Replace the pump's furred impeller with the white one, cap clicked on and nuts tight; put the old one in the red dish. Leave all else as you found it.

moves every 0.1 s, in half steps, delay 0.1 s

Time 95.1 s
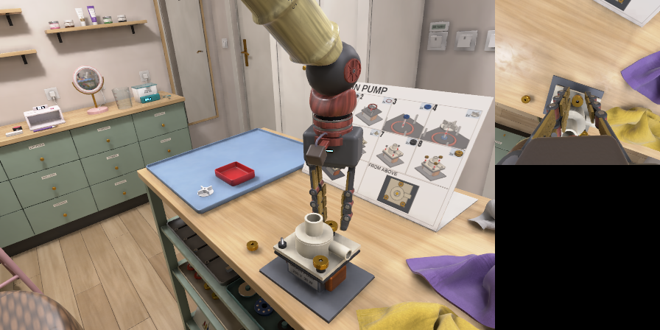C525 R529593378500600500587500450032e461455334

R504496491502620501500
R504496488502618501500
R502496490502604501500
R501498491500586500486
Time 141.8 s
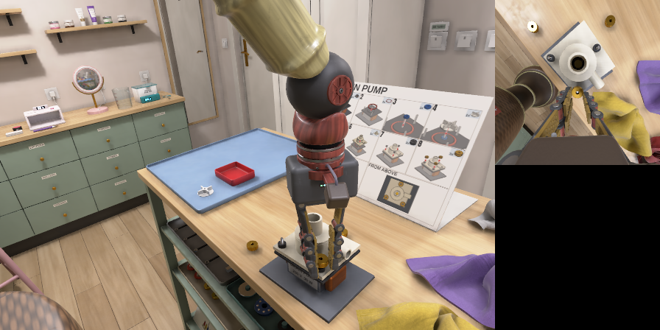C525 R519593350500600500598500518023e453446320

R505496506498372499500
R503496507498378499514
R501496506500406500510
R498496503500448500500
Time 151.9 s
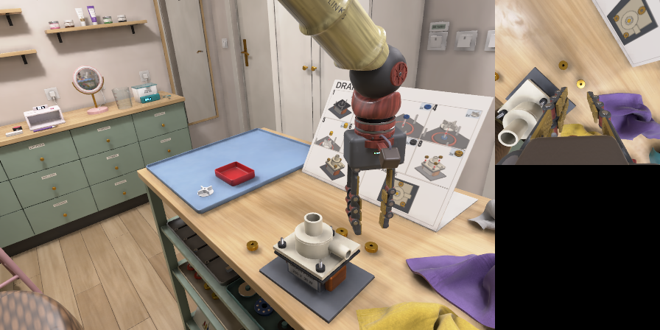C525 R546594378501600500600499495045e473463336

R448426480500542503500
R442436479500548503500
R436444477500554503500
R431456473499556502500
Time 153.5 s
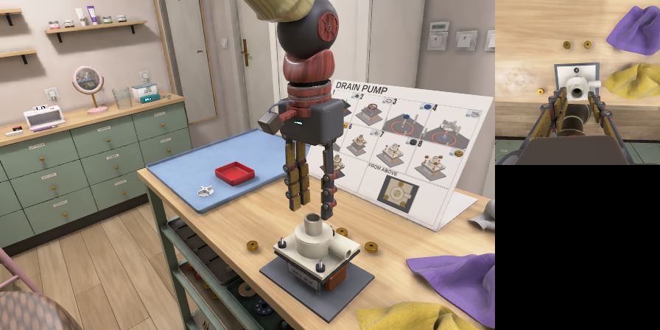C525 R518577368500600500564500423046e448442324

hold
hold
R498510499500498500500
R498526499
R498538499500498500500
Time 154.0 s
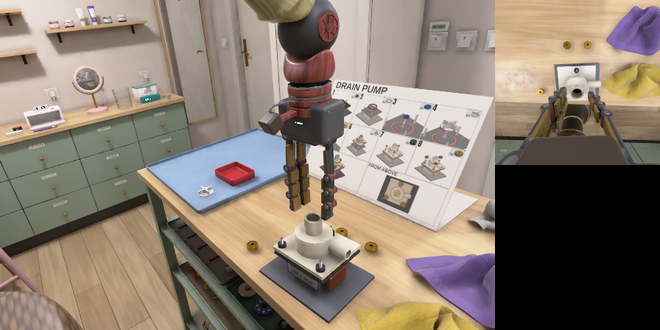C525 R518577368500600500565500424046e448442324

R500536500
R498528499
R497518498
R500506497
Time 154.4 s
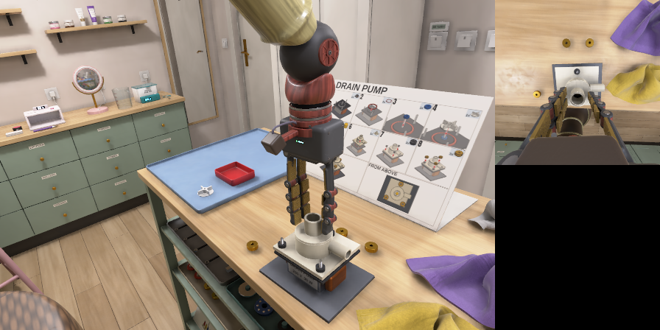C525 R518585368500600499565500424046e452445326

hold
R500498497
R498498499500500500474
Re510496507
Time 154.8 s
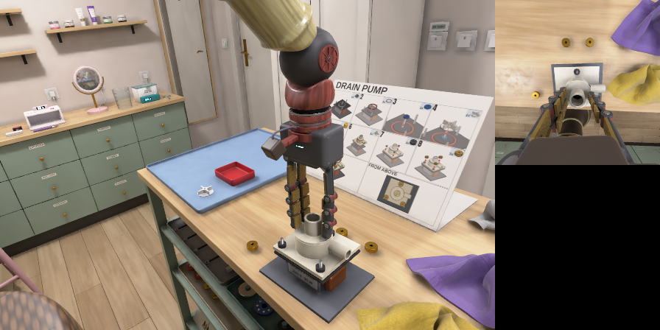C525 R518587368500600500565500424046e452446327

hold
hold
hold
hold
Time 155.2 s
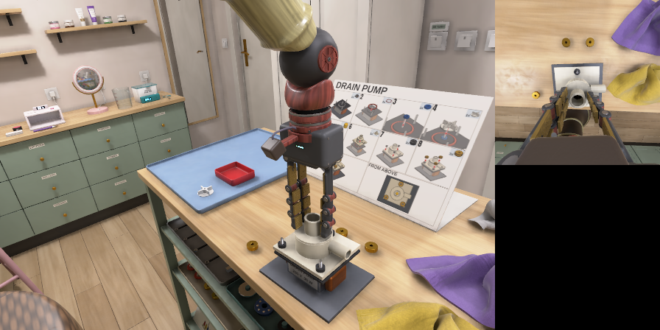C525 R518587368500600500565500424039e453445327

hold
hold
hold
hold
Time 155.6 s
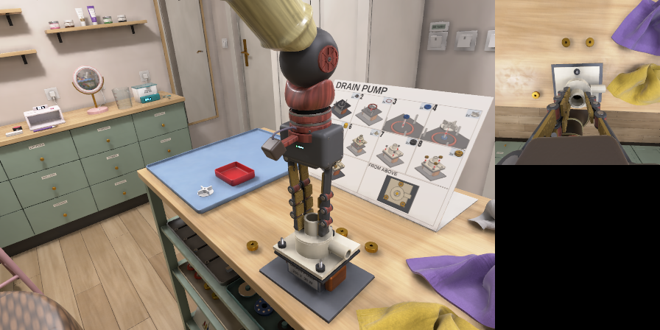C525 R518587368500600500565500424030e453445327

R498494499
R498484499
R498472499
R498460496
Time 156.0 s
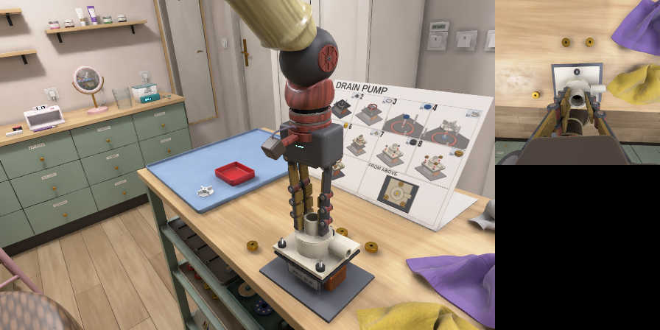C525 R518586368500600499565499424030e452445327

R498454496
R498452499
R498458499
R500474500
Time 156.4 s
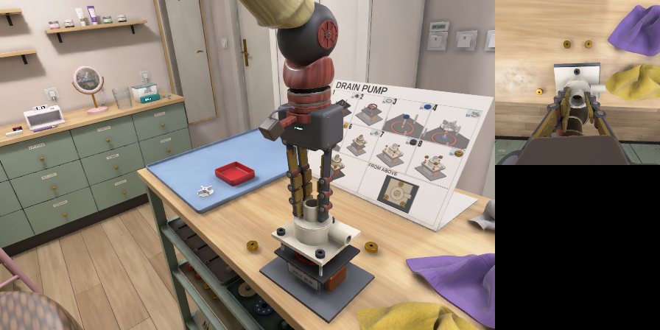C525 R518578368500600500565500424030e448442324

hold
hold
hold
hold
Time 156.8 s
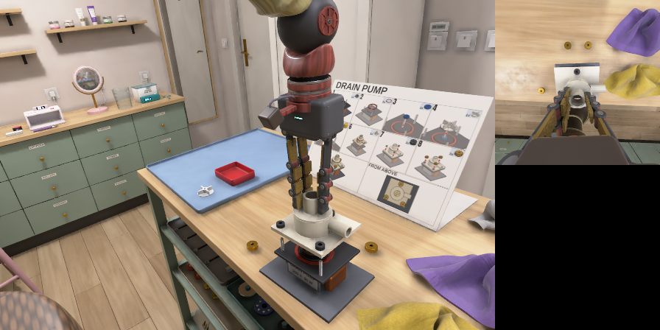C525 R518575368500600499565500424030e448441324

R498486513
R499480536503500500500
R499484565
R497498581
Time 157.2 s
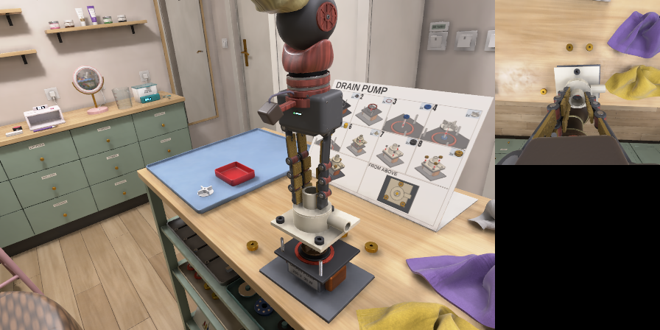C525 R518573371500600500565500424030e447441325

R499508592
R501512593
R499516589
R499520589
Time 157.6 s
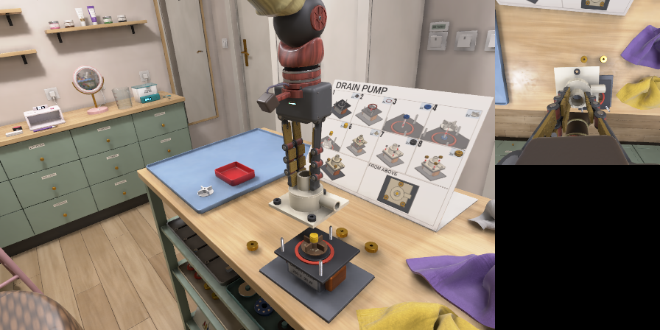C525 R518575389500600499565500424030e451445334

R498524587
R499528585
R500532583
R501538582
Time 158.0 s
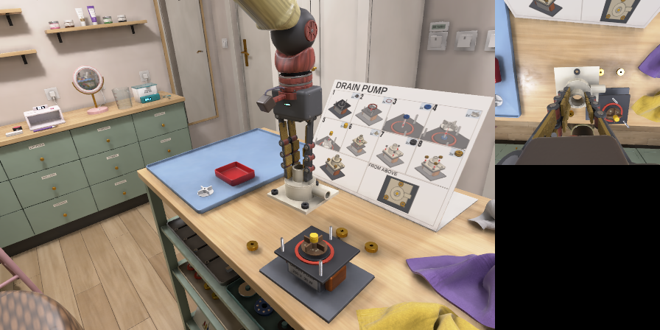C525 R518580407500600499565500424030e454453346

R500548576
R499556568
R500560549
R500558532
